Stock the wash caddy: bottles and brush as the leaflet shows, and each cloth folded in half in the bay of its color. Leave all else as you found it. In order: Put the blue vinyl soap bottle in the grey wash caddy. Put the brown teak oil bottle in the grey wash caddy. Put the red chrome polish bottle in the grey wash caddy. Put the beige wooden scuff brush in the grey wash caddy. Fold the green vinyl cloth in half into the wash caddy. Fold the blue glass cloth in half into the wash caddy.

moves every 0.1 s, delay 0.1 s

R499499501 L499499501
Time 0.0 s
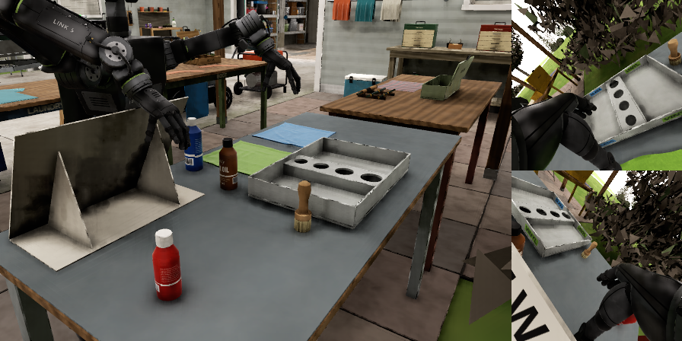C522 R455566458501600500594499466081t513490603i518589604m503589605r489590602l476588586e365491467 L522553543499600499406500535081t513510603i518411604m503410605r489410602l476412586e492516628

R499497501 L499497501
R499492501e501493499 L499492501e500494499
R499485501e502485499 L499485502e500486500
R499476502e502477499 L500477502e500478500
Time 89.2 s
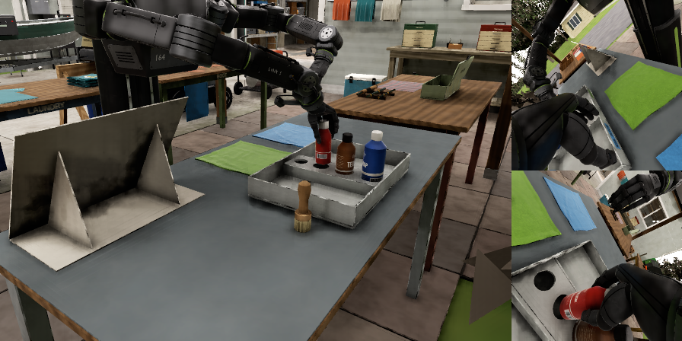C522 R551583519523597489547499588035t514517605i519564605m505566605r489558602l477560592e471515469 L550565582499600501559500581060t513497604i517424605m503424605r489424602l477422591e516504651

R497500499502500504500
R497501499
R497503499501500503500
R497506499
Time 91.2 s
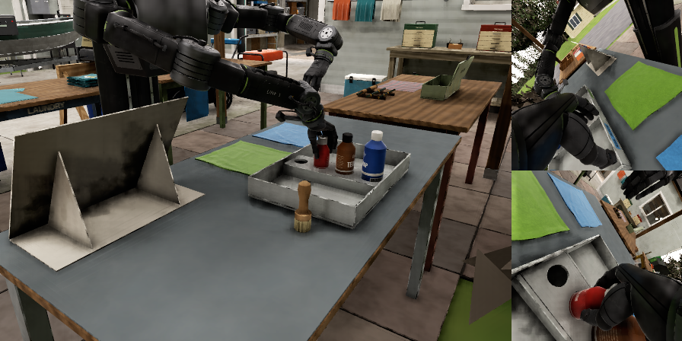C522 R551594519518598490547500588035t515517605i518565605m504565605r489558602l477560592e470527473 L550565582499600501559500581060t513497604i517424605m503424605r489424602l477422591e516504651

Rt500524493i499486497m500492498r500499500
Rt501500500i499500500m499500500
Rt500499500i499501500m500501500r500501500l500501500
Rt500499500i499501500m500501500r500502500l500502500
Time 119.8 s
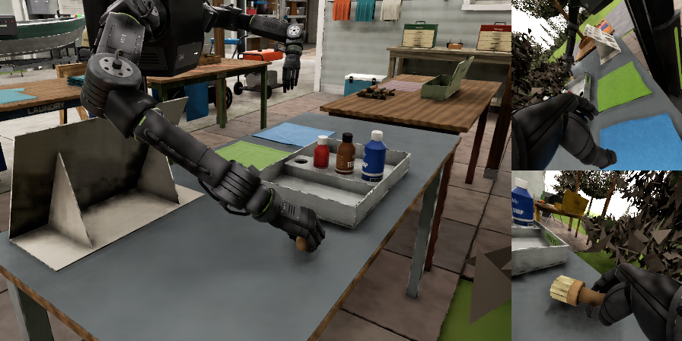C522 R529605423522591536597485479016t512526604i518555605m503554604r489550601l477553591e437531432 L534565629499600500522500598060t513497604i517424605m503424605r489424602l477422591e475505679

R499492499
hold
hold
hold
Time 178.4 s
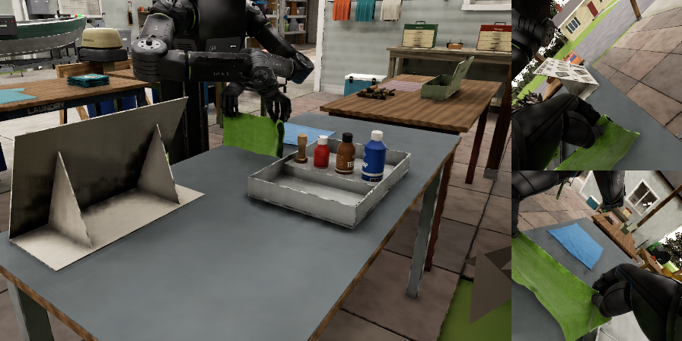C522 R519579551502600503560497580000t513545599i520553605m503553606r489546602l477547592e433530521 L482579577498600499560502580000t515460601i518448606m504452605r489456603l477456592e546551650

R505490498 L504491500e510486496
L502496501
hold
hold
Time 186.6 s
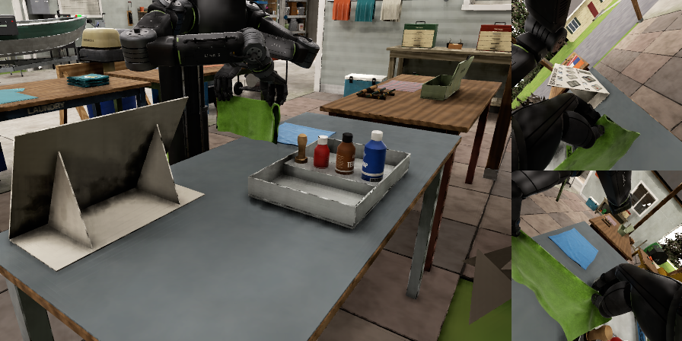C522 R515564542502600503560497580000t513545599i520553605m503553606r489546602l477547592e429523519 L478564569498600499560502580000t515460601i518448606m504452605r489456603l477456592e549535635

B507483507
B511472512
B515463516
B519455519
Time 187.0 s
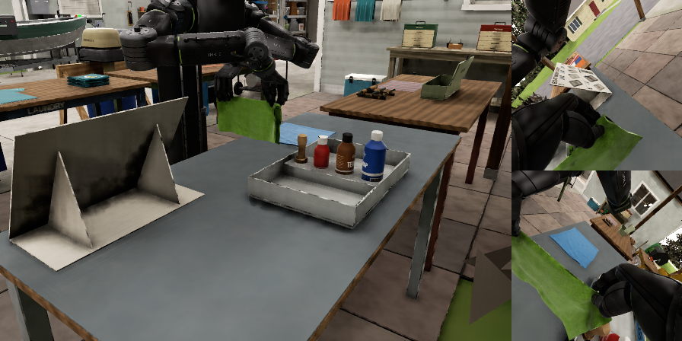C522 R515564536502600502558497581000t513545599i520553605m503553606r489546602l477547592e430523508 L478564562498600499559502581000t515460601i518448606m504452605r489456603l477456592e546535628

B523448522
B525443525
B526439527
B527438527
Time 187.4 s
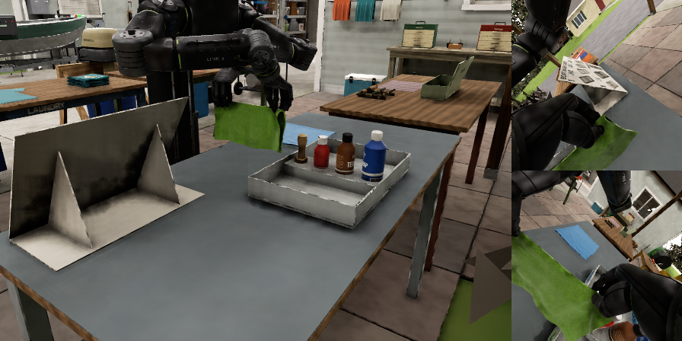C522 R517564519502600503554497584000t513545599i520553605m503553606r489546602l477547592e433523490 L478564543498600499554502584000t514460601i518448606m504452605r489456603l477456592e544535615

B527438527
B526441526
Rm501486493 B524445524
B521450522
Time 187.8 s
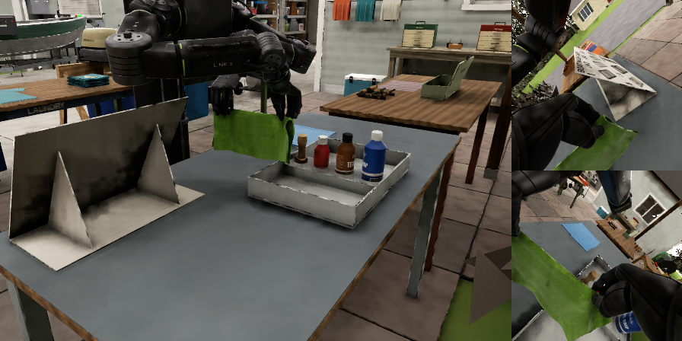C522 R522565495502600503547497588000t513545599i520553605m503553606r489546602l477547592e442523456 L481564516499600499547501588000t514460601i518448606m504452605r489456603l477456592e540535592

B518457519
B514466515
B510476510
B506486506
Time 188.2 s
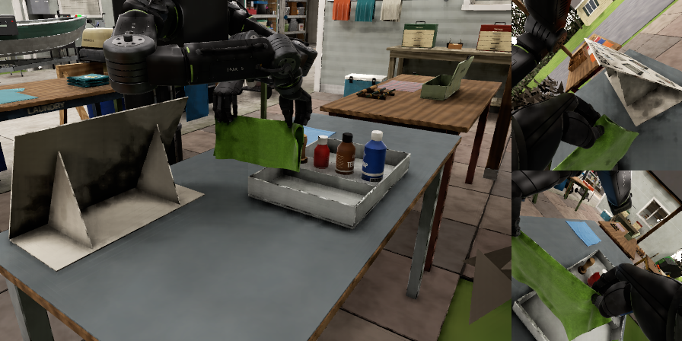C522 R525565483501600503542497591000t514545599i520553605m503553606r489546602l477547592e446523443 L483564501499600499542501591000t514460601i518448606m504452605r489456603l477456592e539535582

hold
hold
hold
hold
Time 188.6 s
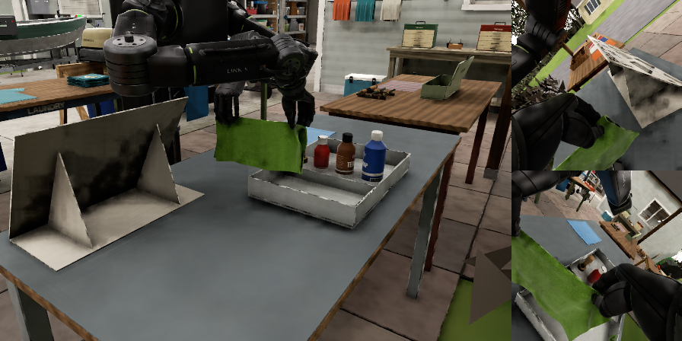C522 R526564481501600503541497591000t514545599i520553605m503553606r489546602l477547592e447523439 L484564499499600499541502591000t514460601i518448606m504451605r489456603l477456592e539535579

hold
hold
hold
hold
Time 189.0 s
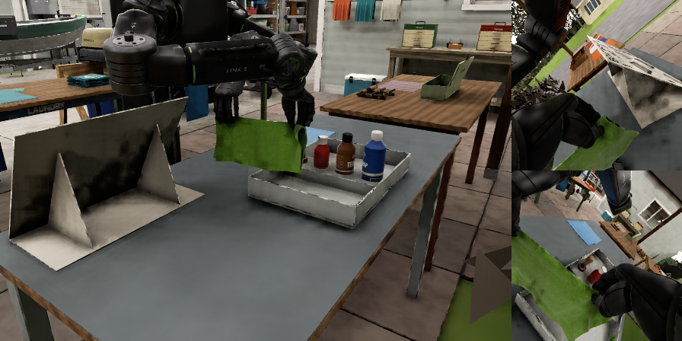C522 R526564480501600503541497591000t514545599i520553605m503553606r489546602l477547592e447523439 L484564498499600499542502591000t514460601i518448606m504451605r489456603l477456592e539535579

R499499502 L499499502
hold
hold
R500499501
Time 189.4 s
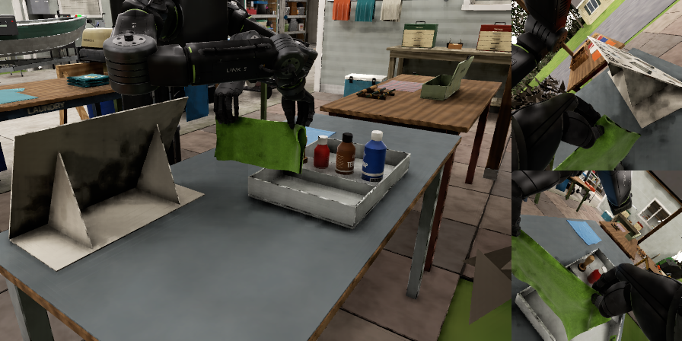C522 R526564480501600503541497591000t514545599i520553605m503553606r489546602l477547592e447523439 L484564498499600499542502591000t514460601i518448606m504451605r489456603l477456592e539535579

hold
hold
hold
hold
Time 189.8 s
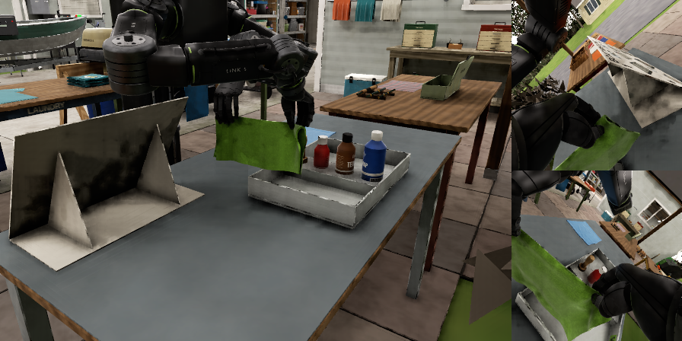C522 R526565480501600503541497591000t514545599i520553605m503553606r489546602l477547592e447523439 L484564498499600499542502591000t514460601i518448606m504451605r489456603l477456592e539535579

hold
hold
hold
hold
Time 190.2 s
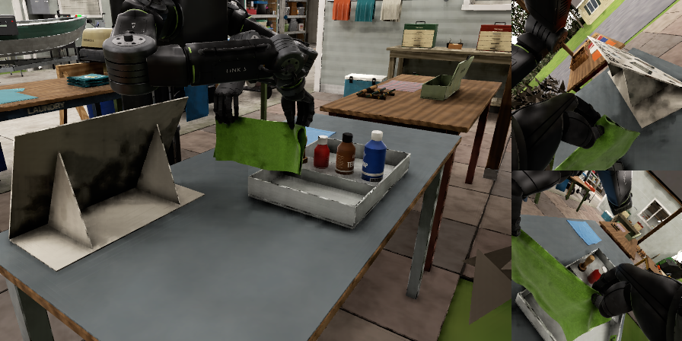C522 R526565480501600503541497591000t514545599i520553605m503553606r489546602l477547592e447523439 L484564498499600499542502591000t514460601i518448606m504451605r489456603l477456592e539535579

hold
hold
hold
hold
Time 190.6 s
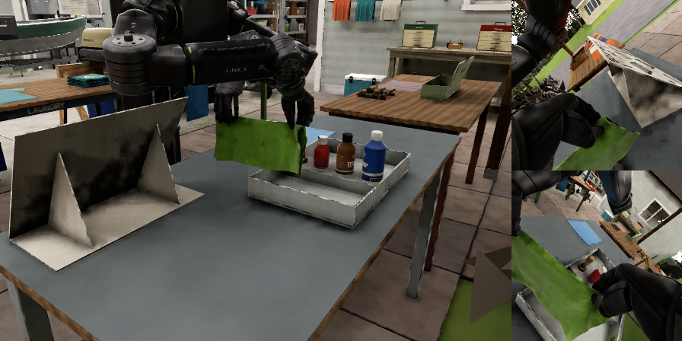C522 R526565480501600503541497591000t514545599i520553605m503553606r489546602l477547592e447523439 L484564498499600499542502591000t514460601i518448606m504451605r489456603l477456592e539535579

hold
hold
hold
hold
hold
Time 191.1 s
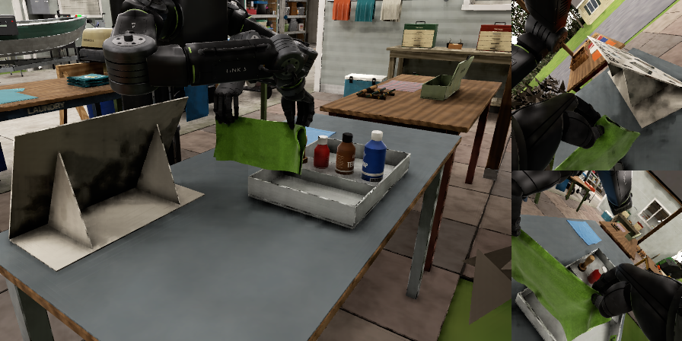C522 R526565480501600503541497591000t514545599i520553605m503553606r489546602l477547592e447523439 L484564498499600499542502591000t514460601i518448606m504451605r489456603l477456592e539535579

hold
hold
hold
hold
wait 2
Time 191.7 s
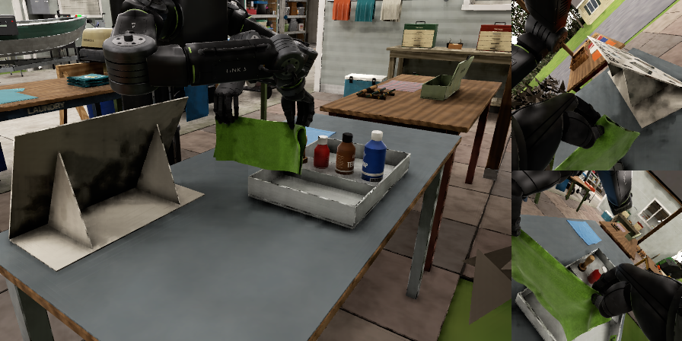C522 R526565480501600503541497591000t514545599i520553605m503553606r489546602l477547592e447523439 L484564498499600499542502591000t514460601i518448606m504451605r489456603l477456592e539535579

hold
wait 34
R502499498500501500500 L502500499500501500500
R504499493 L504500496
R507499484499503500500 L509500488500503500500
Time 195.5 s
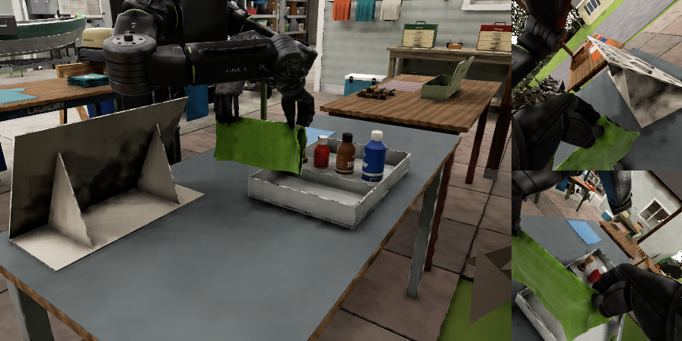C522 R526565479501600503542497591000t514545599i520553605m503553606r489546602l477547592e447523439 L485564498499600499542502591000t514460601i518448606m504451605r489456603l477456592e539534579

R510500476499505500500 L514500482500505500500
R513501469499506500500 L518501476500506500500
R515501465499507501500 L520502474500507499500
R515501465499507501500 L520502474500507499500
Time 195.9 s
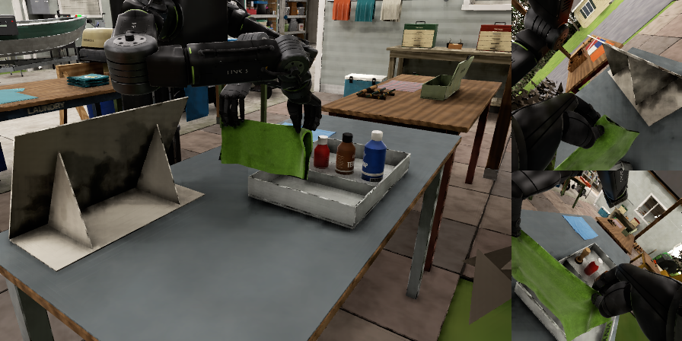C522 R530565470501600503547497588000t514545599i520553605m503553606r489546602l477547592e448523439 L490564491498600500548501588000t514460601i518448606m504452605r489456603l477456592e538532576

R515500466498507500500 L520502477500507499500e498487486
R515501469498506500500 L519502479500506500500e500482487
R515501473498506500500 L518503481500505500500e500479486
R513503476499505500500 L517504483500505500500e499481488
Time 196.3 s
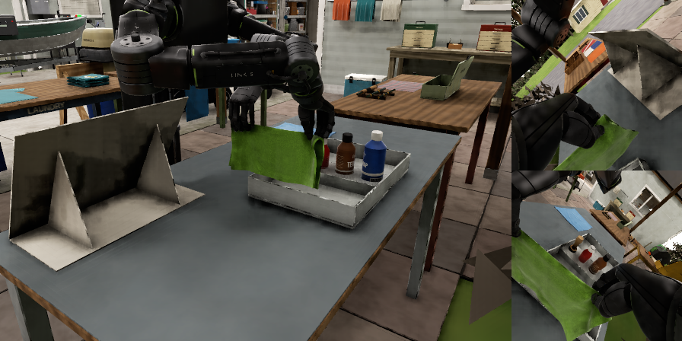C522 R535566460501600502553498585000t513545599i520553605m503553606r489546602l477547592e451523440 L496565484499600501553500584000t514460601i518448606m504452605r489456603l477456592e538529572

R512504479499504500500 L516505485e497488489
R511505483499503500500 L514505488499503499500e496494491
R510505486499503500500 L513506491499502499500
R509507491 L511507494499502499500
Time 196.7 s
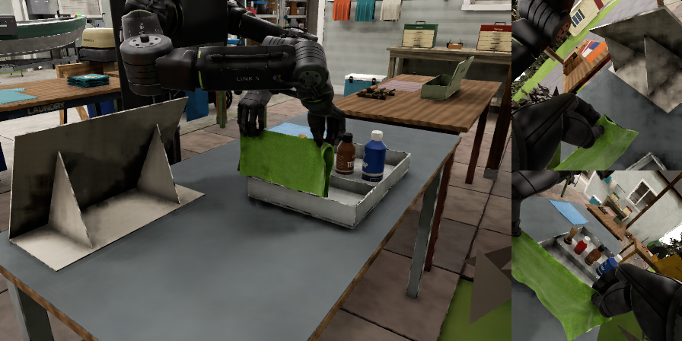C522 R539567453500600501557499582000t513545599i520553605m504553606r489546602l477547592e454523441 L501567479499600501557500582000t514460601i518448606m504452605r489456603l477456592e537524568

R508510494 L510510496
R507517496 L508517498
R506523498 L507525500
R506526500 L506528502500500500500
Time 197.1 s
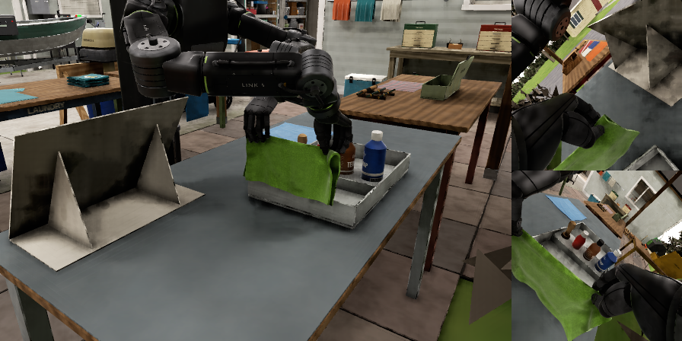C522 R542571451500600501558499582000t513545599i520553605m504553606r489546602l477547592e458524442 L505570477499600500558500581000t515460601i518448606m504452605r489456603l477456592e536525567

R507524504 L508527505
R510520511 L510522512
R513516518 L513519519
R516513524 L514516526
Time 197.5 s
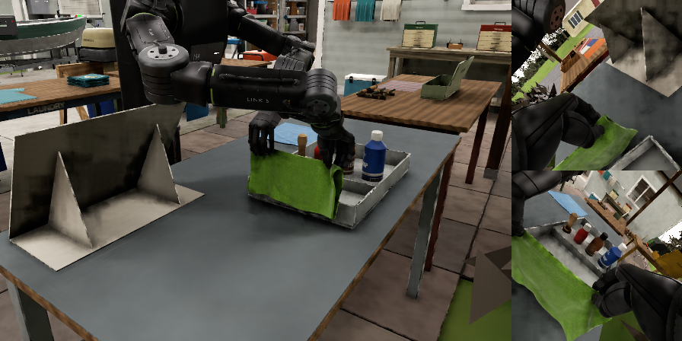C522 R545580453500600501558499582000t513545599i520553605m504553606r489546602l477547592e462528445 L508579479499600501558500581000t515460601i518448606m504452605r489456603l477456592e536531570

R517512527 L516515528
R517512527 L516514528
R516513525501501499500e516506510 L515514525501500499500
R515514523502501498500 L514514523503500498500
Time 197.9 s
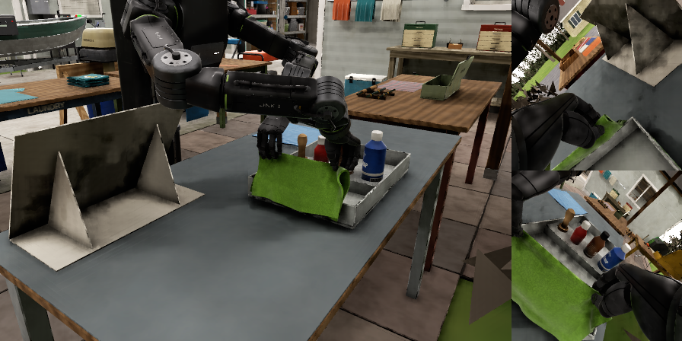C522 R550584460500600501558500582000t513545599i520553605m504553606r489546602l477547592e466531448 L513584487499600500558500582000t515460601i518448606m504452605r489456603l477456592e538533577

R514515521503500497500 L514515521504500497500
R514515521504500496500 L513516521505500497500
R514516521505500496500 L512517521505500496500t504470479
R514517522505500495500 L512518521506500496500
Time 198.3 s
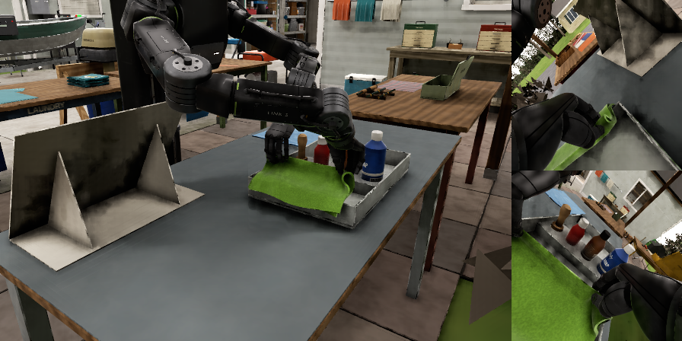C522 R556590468503600505558494581000t513545599i520553605m504553606r489546602l477547592e471534452 L518590494503600505558494581000t515460601i518448606m504452605r489456603l477456592e540535583

R513518521505500495500 L512519520506500496500
R513520519506500495500 L512520519507500496500
R512519517506501495500 L512520518506501495500
R510517515506501496500 L511518516506500495500
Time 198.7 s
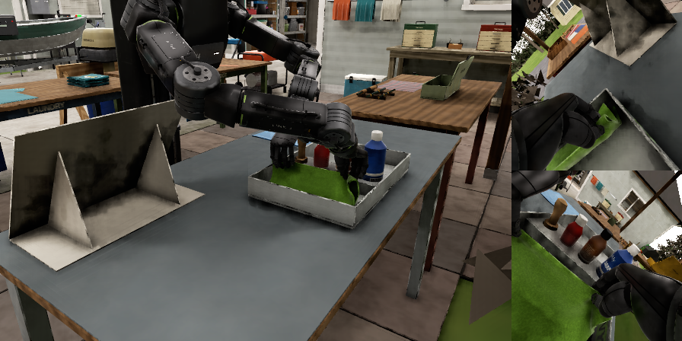C522 R560596474508599512557485581000t513545599i520553605m504553606r489546602l477547592e474539457 L522596500507599512558486581000t514460601i518448606m504452605r489456603l477456592e541536586

R508514513505501496500 L509515513505500496500
R505510510 L506511510504500497500
R503507507502500498500 L504507507503500498500
Rr500499500
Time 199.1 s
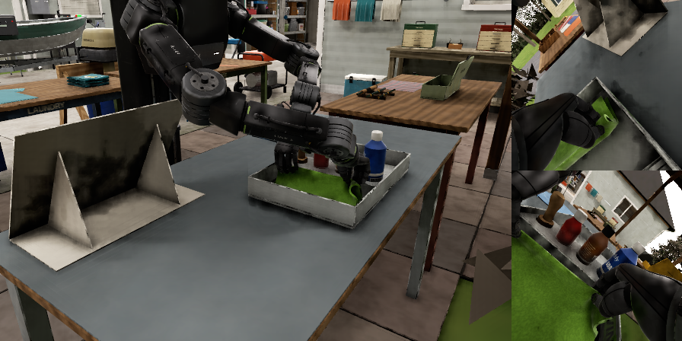C522 R562600478512598517557480580000t513545599i520553605m504553606r489546602l477547592e476542461 L525600503510598516557481580000t515460601i518448606m504452605r489456603l477456592e541536586

R501500502
R500499501
hold
hold
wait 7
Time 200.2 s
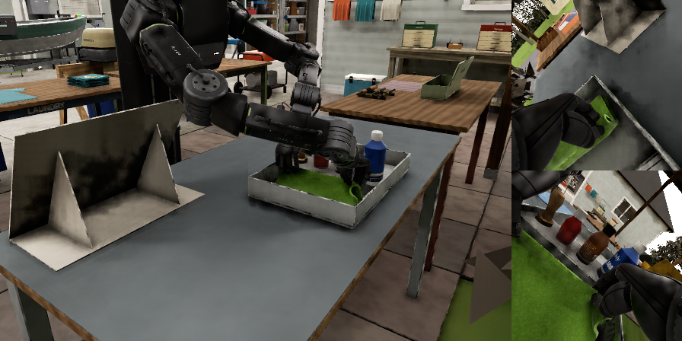C522 R563601478512598517557479580000t513545599i520553605m504553606r489545602l477547592e476543462 L526601504511598517557479580000t515460601i518448606m505452605r489456603l477456592e541536586

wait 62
R500500502 L500501502
R500501502 L500502503
R502504504 L501504505
R503506505 L502506506
R504508507 L503508508
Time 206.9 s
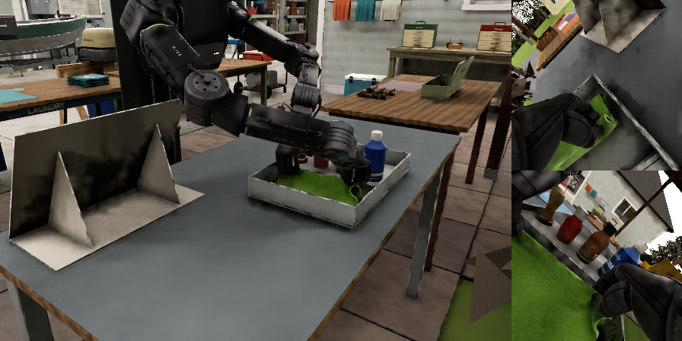C522 R563602478512598517557479580000t513545599i520553606m504553606r489545602l477547592e477543462 L526602505511598517557479580000t515460601i518448606m505452605r489456603l477456592e541537587

R505509508500500499500 L504509509
R505510508 L505511510
R506510509 L505511510
R505509508 L504511510
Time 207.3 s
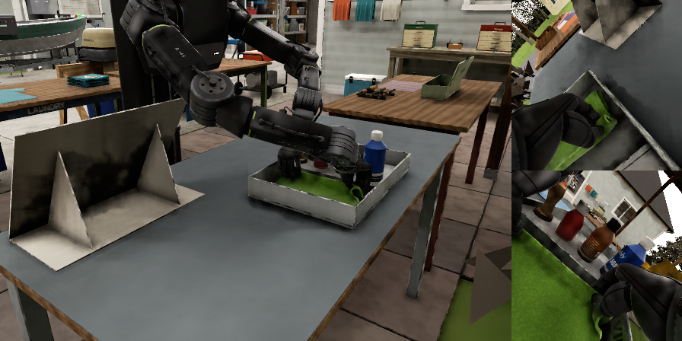C522 R565606481513598517557478580000t513545599i520553606m504553606r489545602l477547592e480544466 L528605507511598517557479580000t515460601i518448606m505452605r489456603l477456592e541539589

R504507508 L504509508
R502504505 L502506506
R501502504 L501504504
hold
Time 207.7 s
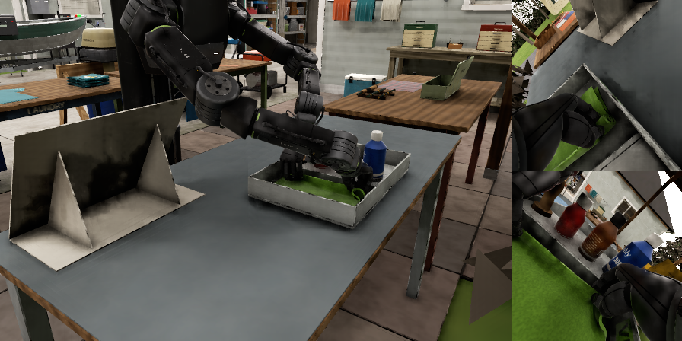C522 R567608483513598517557478580000t513545599i520553606m504553606r489545602l477547592e482545469 L529608509511598517557479580000t515460601i518448606m505452605r489456603l477456592e540540590

hold
R500499501
hold
hold
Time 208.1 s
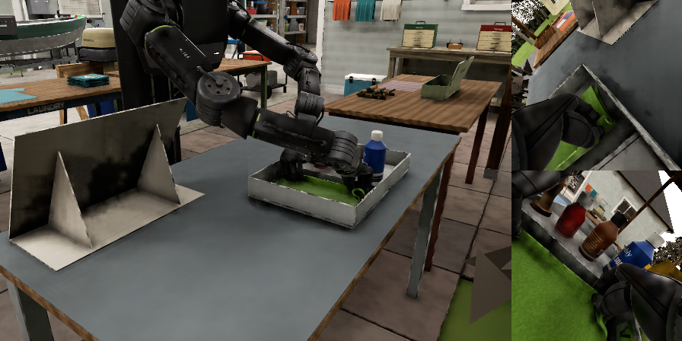C522 R567608483513598517557478580000t513545599i520553605m504553606r489545602l477547592e482545469 L529608509511598517557479580000t515460601i518448606m505452605r489456603l477456592e540540591

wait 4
Rt504522485i497477490
Rt503516491i497481493m500488495 Lt503477486i498522491m499510495r500501499l500498500
Rt503512494i498483494m500490496 Lt500494497i499512496m499504498r500497500l500495500
Rt502507496i498485495m501491496r500501500l500501500 L499501503t498509503i499503499m500498500r501494500l500492500
Rt501495502i498491498m501494498r500504500l500503500 L500501504t498510503m501499500l500494500
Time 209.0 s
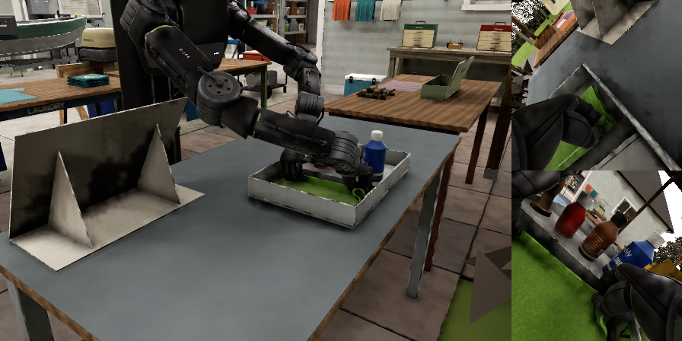C522 R567608483513598517557478580000t513545599i519554606m502553607r489545602l477547592e483545469 L529608509511598517557479580000t515461602i520448606m503452605r489454603l477454592e540540591

Rt500483504i498498499m501499498r500508500l500506500 L501500504t498515503i498499499m500495500r501493499l500493500
R499499502t500483505i499498499m501498498r500505500 L502500504t499509501i499500499m500498499r500498499l500498500
Rt500480504i499502499m500503499r500507500l500507500 L502499504t500510501i499494500m500492500r500494500l500494500
Rt500490502i500502500m500502500r500502500l500503500 L502499504t501501500i500496500m500495500r500498500l500498500
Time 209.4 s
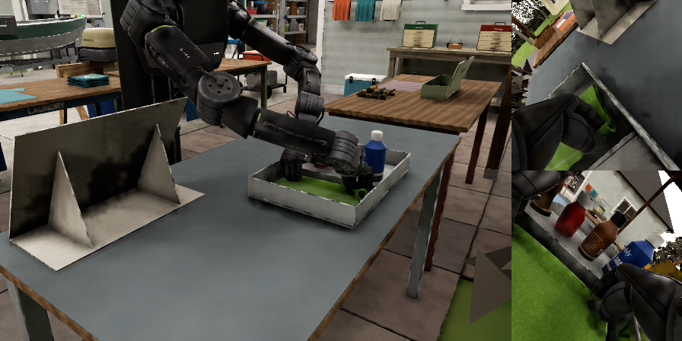C522 R567608483513598517557478580010t513529604i518552605m504551605r489552602l477553592e483545469 L530608510511598517557479580015t512476605i517449605m503448605r490447602l477446592e541540592

R499499502t500492500i500506500m500506500r500506500l500505500 L502499504t501503500i500491500m500490500r500494500l500494500
Rt500495500i500504500m500504500l500504500 L502500503
R500499502t500495500 L502500503t500505500i500494500m500493501
R500499502m500503501 Lt500506500i500496500
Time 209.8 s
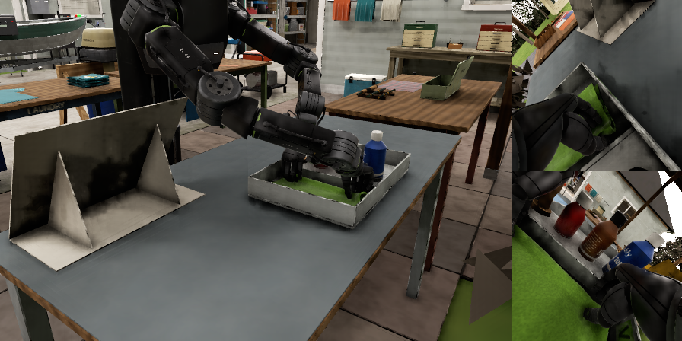C522 R567608483513598517557478579023t513520604i518557605m504555605r489558602l477559592e483545469 L530608511511598517557479580024t513476604i517440605m503439604r490441602l477440592e541540592

Rm500503501 Lt500507500i500498500m500498501
Rm500504501 Lt499508500
Rt500499500 Lt499505500i500497500m500497500r500501500l500501500
Lt500497500i500501500m500501500r500502500
R500497502t499500500m499504501 L501499502t501490498i500505500m500503500
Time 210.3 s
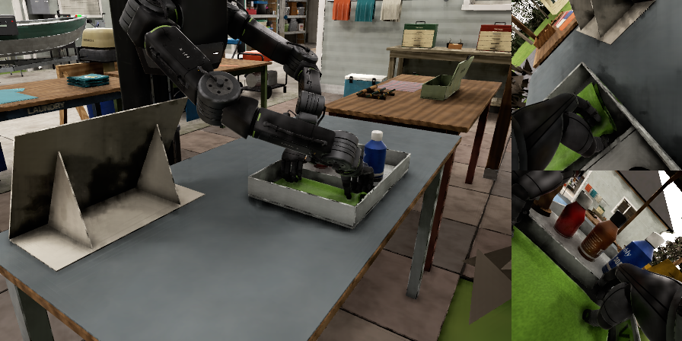C522 R567608483513598517557478579025t513519604i517557605m504556605r489559602l477560592e483545470 L530608511511598518557479580025t513475603i517437605m503437605r490441602l476440592e541539592

R499493501m499505501 L500495501t501482495i500510499m500506499
R498486500t500501500 L498487498500501500500t501484494i500509498m500505499l500501500
R496477497m500506501 L495477495t500494498i500505499r500502500l500503500
R493468495500499500500i500501500m500505501l500501500e490488480 L494467493t500500501
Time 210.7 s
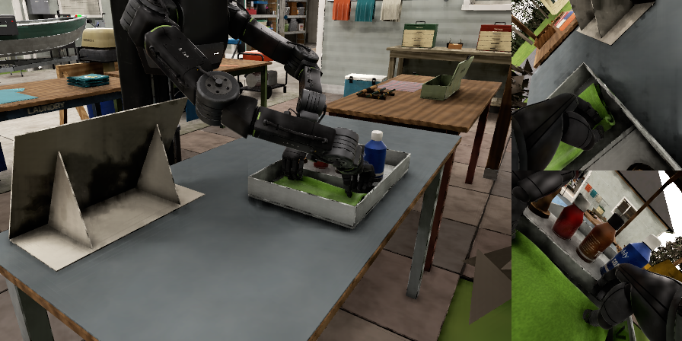C522 R567606483513598517557478579026t512519604i517557605m503559606r489559602l477560592e482545468 L531606511511598518557479579003t514460599i517445604m503443604r490443602l476441592e541539592

R490461492500499501500m501500500 L492460493499500500500t499508503i500500501m500500501r499500500l501500500
R486456490499498502500t500498500i500503500m500500499r500503500l500503500 L492456495498498501500t499518504i500495501m500496501r500495500l500495500e510478500
R482455489497498503500 L493455498497497502500t499520503i500493501m500495501r500494500l500494500e510480504
R478454489496497503500t500495500i500505500m500503500r500505500l500505500 L494455501496496503500t500513502i500496501m500498501r500497500l500497500
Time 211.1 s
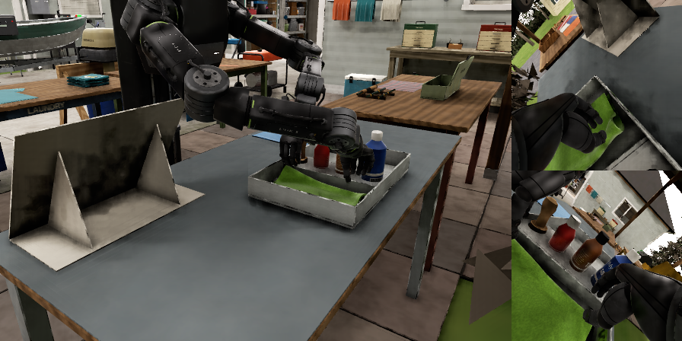C522 R564594480512598516556480580029t512519604i517560605m503561605r489560602l477562592e477540461 L529593508511598516557480580018t513472603i517442605m503441605r489441602l477440592e544534592

R476455491495497504500 L495458503495496504500t500510501i500495500m500496500r500496500l500496500
R474458493495497504500t500496500i500504500m500504500r501504500l500504500 L495461504495496504500i500497500m500497500
R472462495495497504500 L496465504495496504500t500505500i500496500m500496500r500496500l500496500
R470466497496496503500t500497500i500503500m500503500r500503500l500503500 L499468506495496503500l500497500
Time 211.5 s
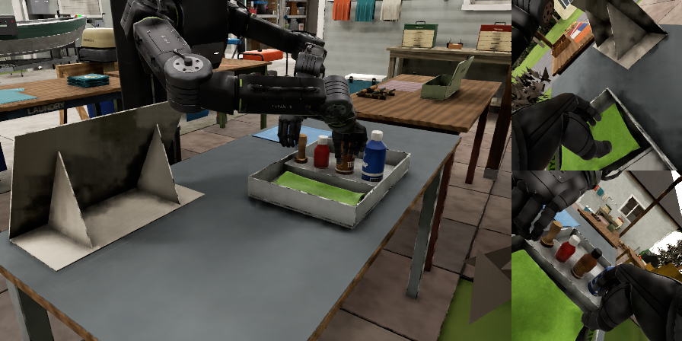C522 R557579476508599511554487583038t512514604i518564605m503565605r490565602l476567592e470533452 L527580508507599511554487583035t513484605i517437605m503437605r489436602l477435592e547528595

R468469499496496503500 L502470510496495503500t500503500i500497500m500497500r500497500l500497500
R466471501497496503500t500497500i500503500m500502500r500503500l500502500e477484484 L506471516496495502500t500504500i500497500m500497500r500497500l500497500
R464472503497496503500e475482484 L509472522497496502500t500503500
R460474506497496503500t500497500i500502500m500502500r500502500l500502500 L512474527497496502500t500503500i500497500m500497500r500497500l500497500
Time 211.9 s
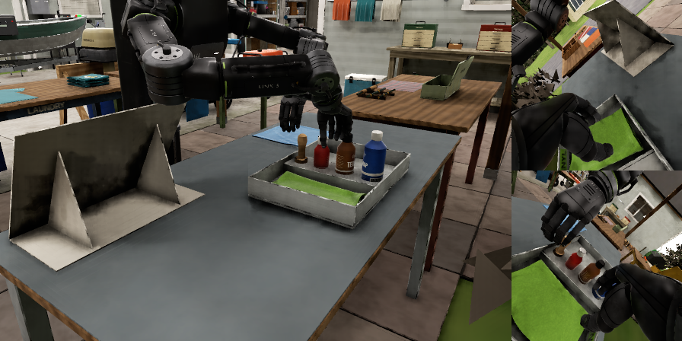C522 R545568475504600506551493586044t512511604i518568605m503568605r490568602l476570592e460527444 L528569512503600506549493587044t513489604i517433605m503433605r489432602l477431592e549524603

R456477508497496502500 L515476532497496502500m500498500
R453480510497495502500i500502500m500502500r500502500l501502500 L518478536497495502500t500502500i500498500m500498500r500498500l500498500
R449483511498495502500 L521482539497495502500e500490544
R450485512498495502500t500499500m500502500 L522487540498496502500i500499500m500499500r500499500
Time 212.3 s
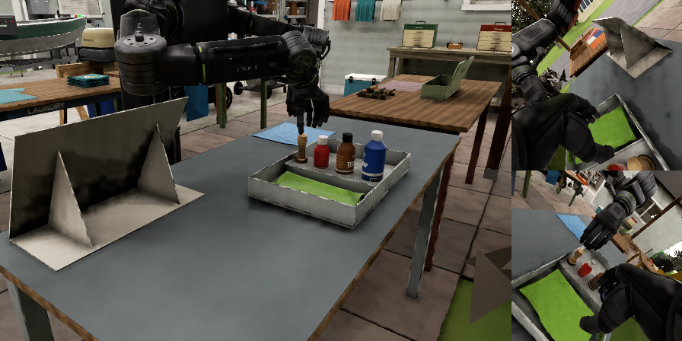C522 R532562477503600503547496588048t512509604i518570605m503569605r490570602l477572592e452523440 L533562521501600503545497589048t513491605i517431605m503431605r489430602l476428592e550522612

R454488512499496502500m500501500 L521491537498496501500t500501500m500499500r500499500
R462491511499497502500 L517494531499497501500
R473494509 L512496522
R484496506 L507497514
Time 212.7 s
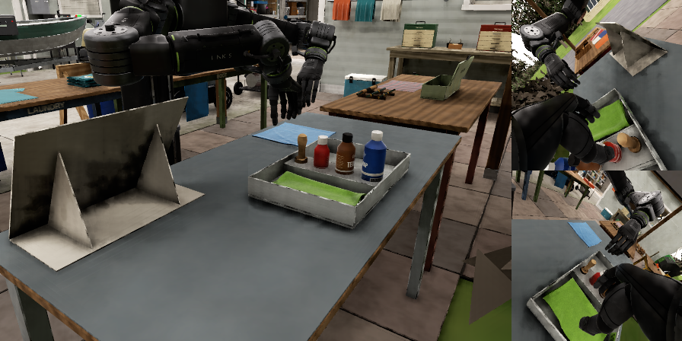C522 R518558481501600501543499590049t512509604i518570605m503570605r490571602l477572592e440519437 L539559533500600500541500591049t512492605i517430605m503430605r489429602l476428592e548520626

R493498503500499501500 L503499507500499500500
R497499501
hold
hold
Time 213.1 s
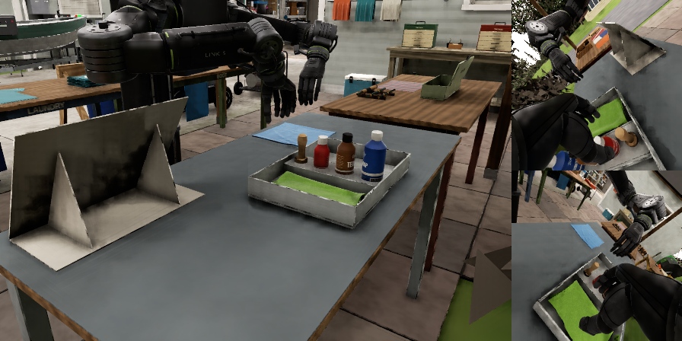C522 R515558481500600501543499590049t512509604i518570605m503570605r490571602l477572592e437518437 L541559535500600500540500592049t512492605i517430605m503430605r489429602l476428592e548520630

L499499501
hold
hold
L499499501
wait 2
B499502499
B498508497
B495518494
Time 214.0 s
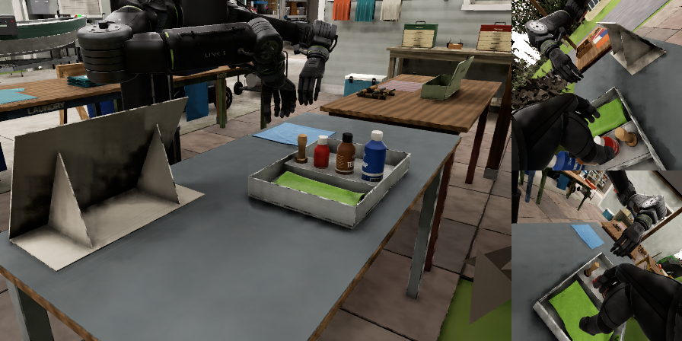C522 R515558481500600501543499590049t512509604i518570605m503570605r490571602l477572592e437518438 L540558535500600501540500592049t512492605i517430605m503430605r489429602l476428592e548520631

B492529490
B488539487
B486547484
B484555482
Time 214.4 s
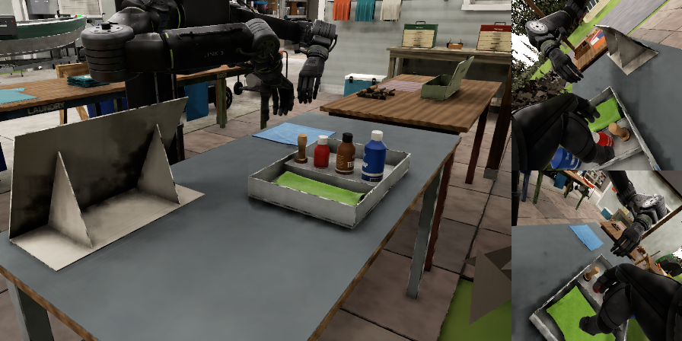C522 R514558490500600501545499589049t512509604i518570605m503570605r490571602l477572592e435518448 L541558543500600501543499591049t512492605i517430605m503430605r489429602l476428592e550520639

B483561479
B481565477
B481568476
B480570477
